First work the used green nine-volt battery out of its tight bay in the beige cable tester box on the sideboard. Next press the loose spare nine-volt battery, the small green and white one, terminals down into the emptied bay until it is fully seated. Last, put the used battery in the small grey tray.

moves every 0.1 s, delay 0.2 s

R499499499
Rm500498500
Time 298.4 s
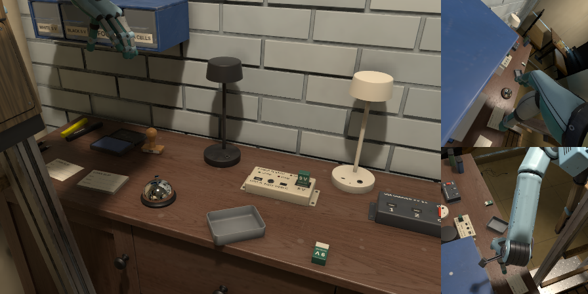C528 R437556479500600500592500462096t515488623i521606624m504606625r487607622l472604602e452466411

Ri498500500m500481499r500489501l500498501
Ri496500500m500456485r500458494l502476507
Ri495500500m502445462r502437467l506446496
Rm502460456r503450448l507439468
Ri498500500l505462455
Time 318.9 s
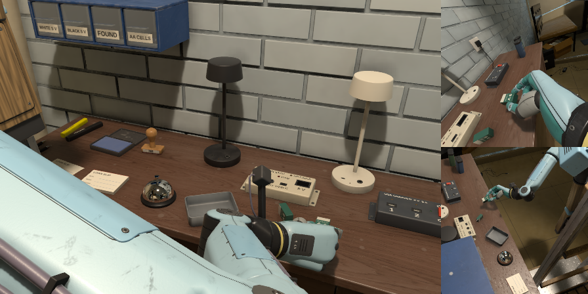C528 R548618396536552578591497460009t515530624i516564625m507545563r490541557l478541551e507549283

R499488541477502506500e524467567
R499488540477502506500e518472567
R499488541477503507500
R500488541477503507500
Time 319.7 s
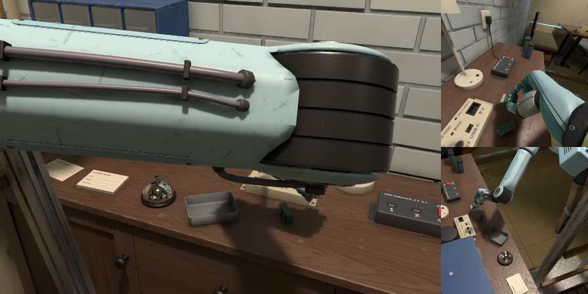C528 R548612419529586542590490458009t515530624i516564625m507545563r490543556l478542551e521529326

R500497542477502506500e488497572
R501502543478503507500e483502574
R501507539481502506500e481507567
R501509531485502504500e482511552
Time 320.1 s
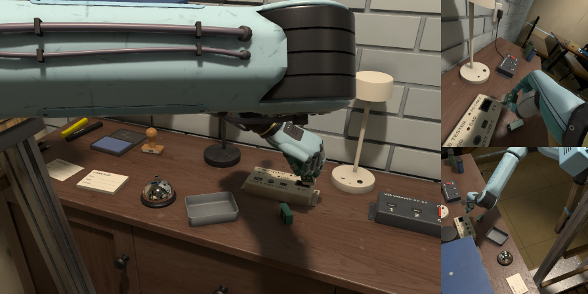C528 R548610433522596515590486460009t515530624i516564625m507545563r490543556l478542551e519525349

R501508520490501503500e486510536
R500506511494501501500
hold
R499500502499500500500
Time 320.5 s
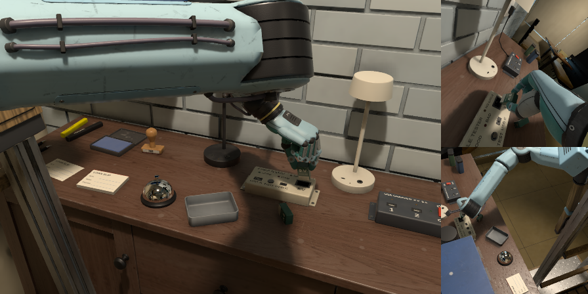C528 R548613444516599495590483460009t515530624i516564625m507545563r490543556l478542551e513528368

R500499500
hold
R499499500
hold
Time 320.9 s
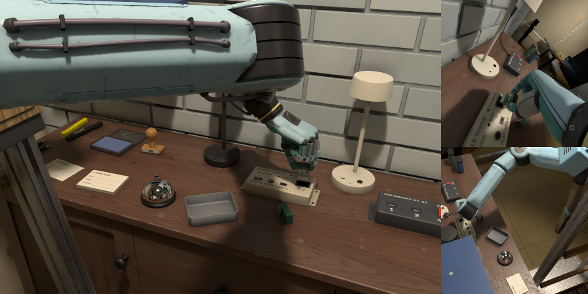C528 R548614445515599493590483460009t515530624i516564625m507545563r490543556l478542551e512528371

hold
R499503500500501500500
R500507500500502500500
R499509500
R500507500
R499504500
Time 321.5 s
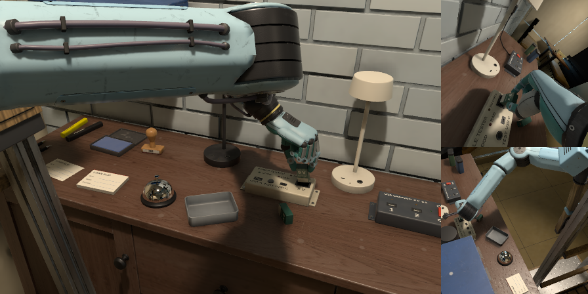C528 R548616445515599493590483459009t515530624i516564625m507545563r490543556l478542551e512529371

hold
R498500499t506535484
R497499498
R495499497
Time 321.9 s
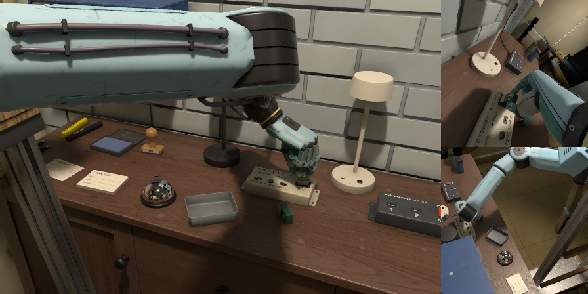C528 R548617446515599492590483459009t515530624i516564625m507545563r490543556l478542551e511531372

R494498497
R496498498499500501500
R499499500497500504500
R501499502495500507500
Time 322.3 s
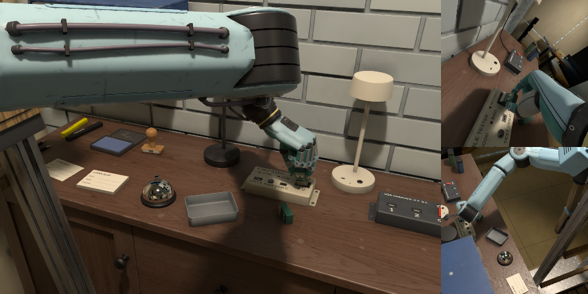C528 R547617445515599492590483459010t517530624i516564625m507545563r490543556l478542551e511531371

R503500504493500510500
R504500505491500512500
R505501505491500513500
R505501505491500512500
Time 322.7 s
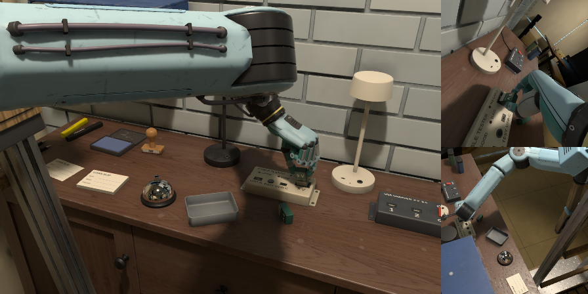C528 R548618445508599487591488460010t517530624i516564625m507545563r490543556l478542551e510531373

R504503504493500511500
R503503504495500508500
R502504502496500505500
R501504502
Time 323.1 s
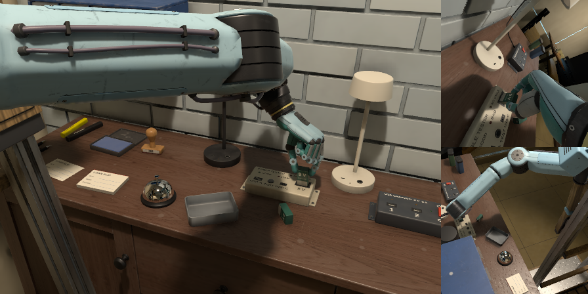C528 R550618446495597477592496460009t516530624i516564625m507545563r490543556l478542551e507532379

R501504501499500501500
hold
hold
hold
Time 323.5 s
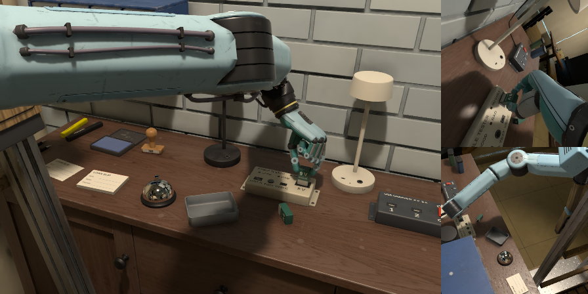C528 R550618447492596475592498460009t515530624i515564625m507545563r490543556l478542551e505533383

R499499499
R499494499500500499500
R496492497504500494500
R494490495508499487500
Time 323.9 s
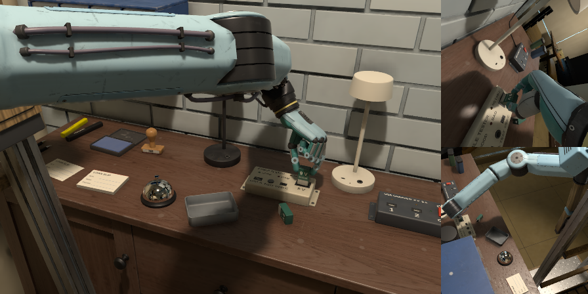C528 R550618447491596475592498461009t516530624i515564625m507545563r490543556l478542551e505533383

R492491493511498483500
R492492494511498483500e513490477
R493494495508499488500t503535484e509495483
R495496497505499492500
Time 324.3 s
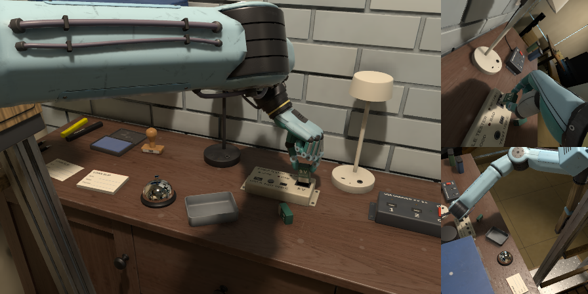C528 R550615446505598483591489461009t517530624i516564625m507545563r490543556l478542551e509530377

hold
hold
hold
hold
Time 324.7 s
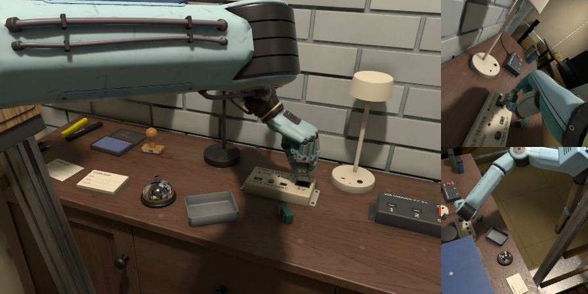C528 R548614446514598489591483461009t516530624i516564625m507545563r490543556l478542551e511529373

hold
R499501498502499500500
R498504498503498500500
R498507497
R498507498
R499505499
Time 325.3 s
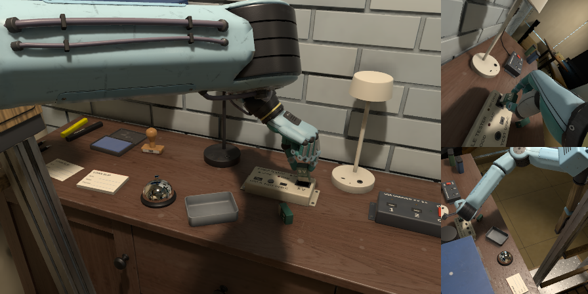C528 R549615445514599490591483462009t516530624i516564625m507545563r490543556l478542551e511529372

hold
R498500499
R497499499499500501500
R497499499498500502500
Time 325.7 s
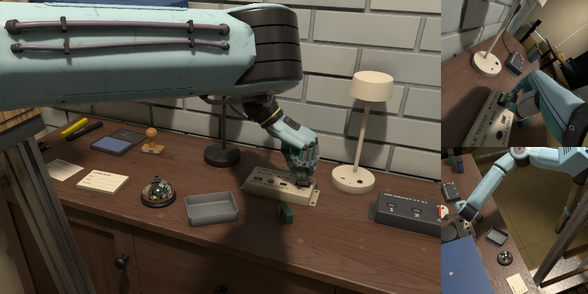C528 R548617445514599492591484462009t516530624i516564625m507545563r490543556l478542551e512530371

R497498500497500503500
R499498500497500505500t502535485
R500499501496500506500
R501499501497500505500
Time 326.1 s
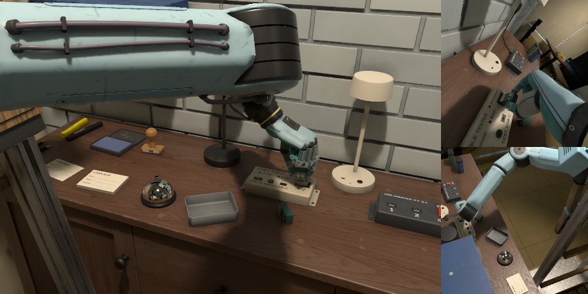C528 R548617445513599490592485463009t516530624i516564625m507545563r490543556l478542551e511530372

R500499501497500504500
hold
hold
R498499500500500500500
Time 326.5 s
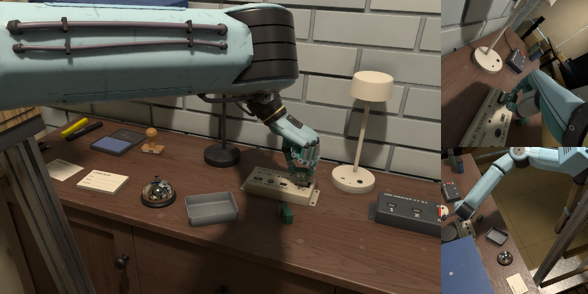C528 R548617445507599486592488463010t516530624i516564625m507545563r490543556l478542551e511530373

hold
hold
hold
R500499500498501502500
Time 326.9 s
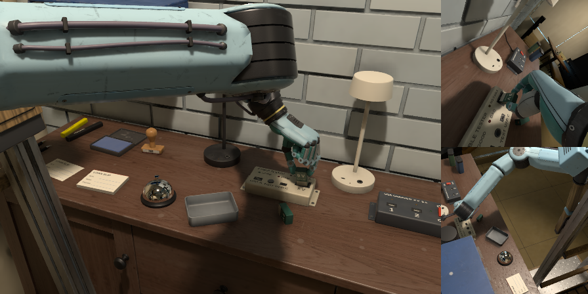C528 R548617445506599485592489463010t516530624i516564625m507545563r490543556l478542551e510530374

R501500502495501505500
R502500503493501508500
R503500503493501509500
R503500503493501510500
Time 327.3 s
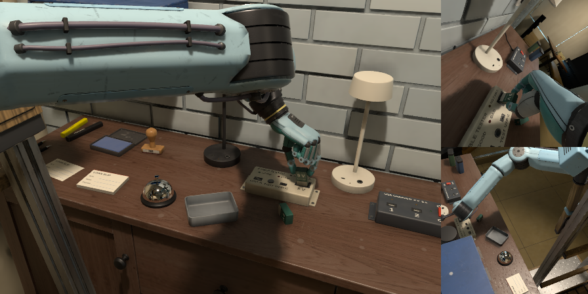C528 R548617446504598482592490463010t516530624i516564625m507545563r490543556l478542551e510530375

R503501503493500510500
R503501503493500509500
R502501503494500507500
R501501502496500506500
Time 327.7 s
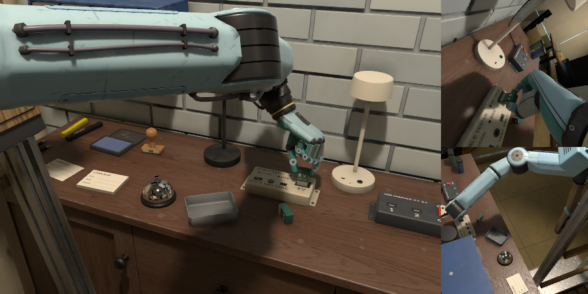C528 R550618446493596474593497463009t516530624i516564625m507545563r490543556l478542551e507532380

R501502501
R501502500499500502500
hold
R500500500
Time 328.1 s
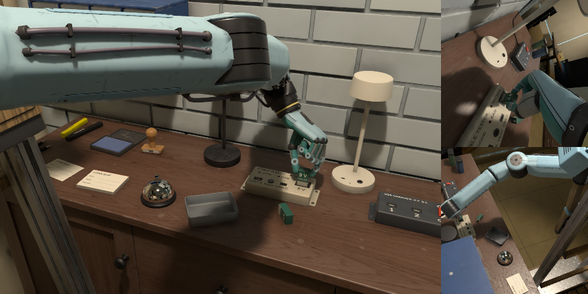C528 R550619447487594470593501463009t516530624i516564625m507545563r490543556l478542551e504534385

hold
hold
hold
hold
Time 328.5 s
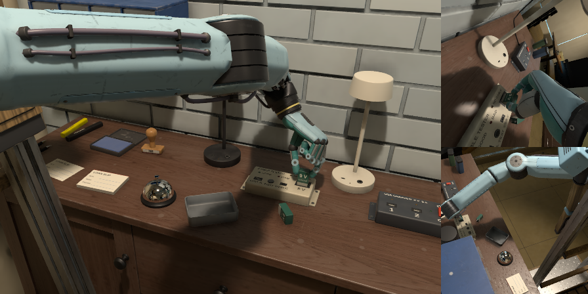C528 R550619447487594470593501463010t515530624i516564625m507545563r490543556l478542551e503535386

hold
R499498499
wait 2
R499499498501500499500
R498500498503500497500
R498502498
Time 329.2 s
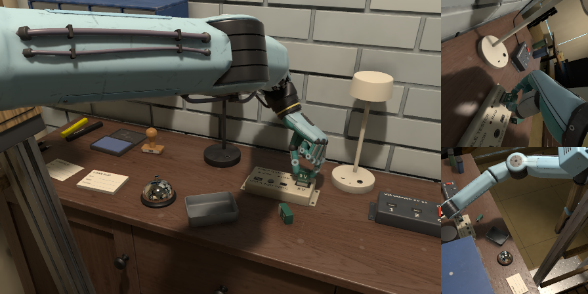C528 R550619447487594470593501463010t515530624i516564625m507545563r490543556l478542551e503535385

hold
R499502499500500497500
R499500500498500494500
R498500500497500493500
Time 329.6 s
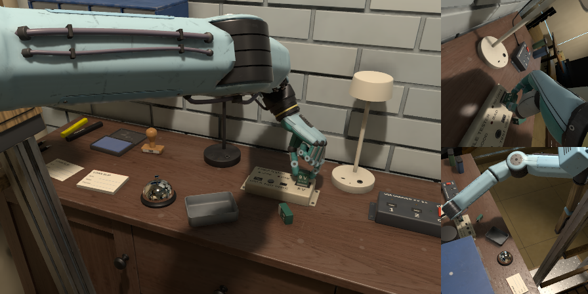C528 R550620447489595472593500463010t515530624i516564625m507545563r490543556l478542551e504534384

R498499500497500493500
R499500499499500498500
R500499499502500503500
R501500498504500508500
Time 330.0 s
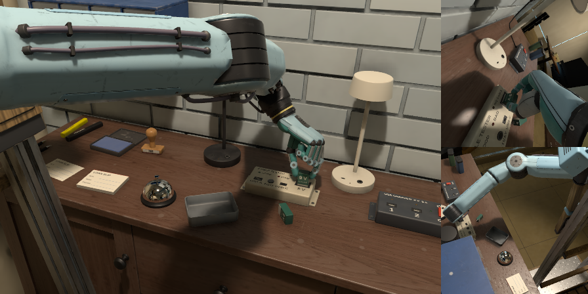C528 R550620447496595469593492463010t515529624i516564625m507544563r490543556l478542551e503535385

R501500498504500510500
R500502498
R499505499501500502500
R498507500500500499500
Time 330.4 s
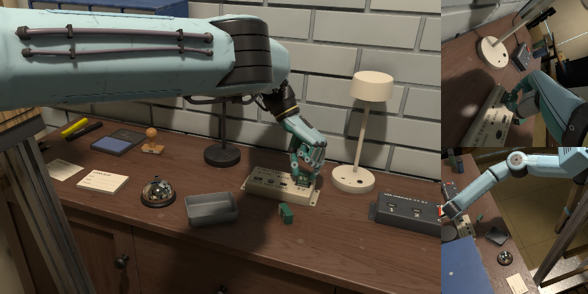C528 R550620447488595473593501463010t515530624i516564625m507544563r490543556l478542551e504535384

R497510500499500497500
R497510499
R497509498
R498506498
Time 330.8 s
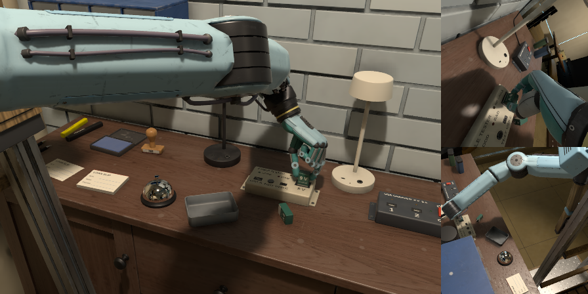C528 R551621447489596473593500462009t514530624i515564625m507544563r490543556l478542551e504535384

R498503498t504527489i505472488
R498501498t501510497i501490497
R498498498t499500500i500499500
R498497498t500501500
R499496498t501503500m499499511r500497510l501497509
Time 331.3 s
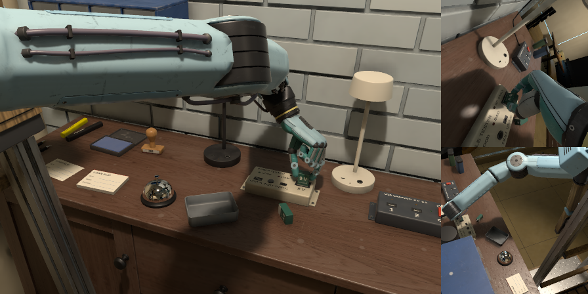C528 R551621447490596472593499462010t514529624i515564625m507544563r490543556l478542551e504535384

Rt502510498i501491497m500499510r500497509l501497508
Rt502517496i502484495m500500505r500499504l501499504
Rt502521494i503480493m500500497r500500497l501500498
Rt502523492i504478492m500500497r500500497
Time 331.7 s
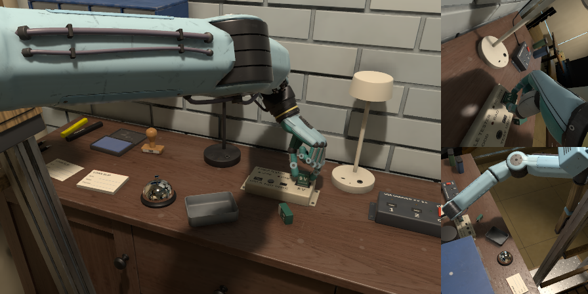C528 R550621447489595472593500463011t515528624i515566626m506543571r490540563l479539557e504535384

Rt502522493m500500497r500500497l500500498
Rt502521493i503480493m500500497r500500497l500500498
Rm500500497l500501498
Rt501516495i502485495
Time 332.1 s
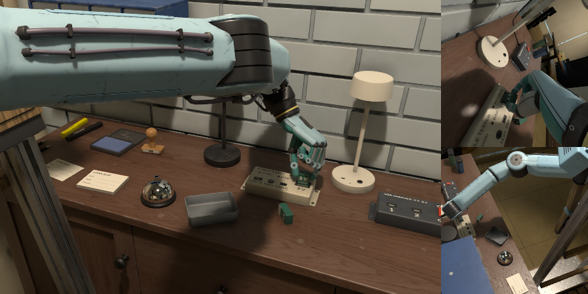C528 R550621447489595472593500463010t515529624i516565625m507543569r490540561l479539555e504535384

R499498499t500505499i501495499m500500501r500500501l500500501
Rt500499500i501500500m500500502
Ri500501500
R499499499
Rt500500499i500501500
Rt500498500i500503500
Rt500494500i500506500m500500502r500500502l500500502
Rt500494500i499504500m500500504l501499502
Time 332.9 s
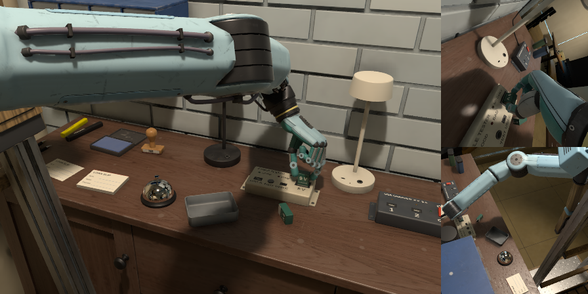C528 R550620447489596472593500463013t515527625i516567626m507543568r490540560l478540555e505534384

Rt500497500m500500505r500500502l501499503
R499493500t500499500i499501500r500500502
R499483501t500498500i500502500m500500502r500500502l500500502
R497475498501497500500t500502500i500499500m500500502r500501503e509484486
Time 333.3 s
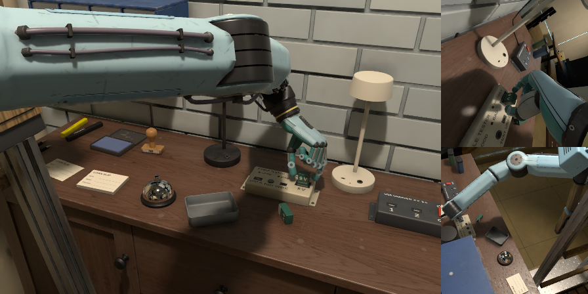C528 R550621447489596472593500463021t515521624i515572626m507543571r490540562l479539557e505534383

R493473491504492500500i500498500r500500502l500500501e519479470
R489479482507487500500r500500502l500500501
R486488475509483499500
R483497471510481499500
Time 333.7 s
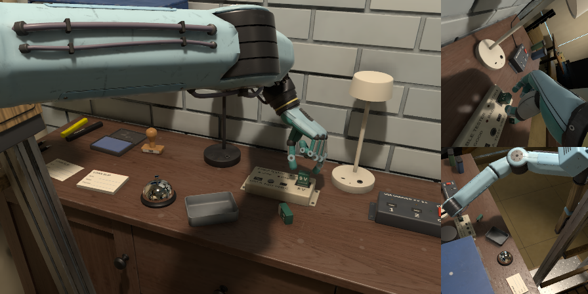C528 R550615446490596473594500465020t515522624i515571626m507543574r490540565l479539559e507530380

R481502470510480500500
R481505469510479500500
R481507469510479500500e515494439
R481510469511479500500
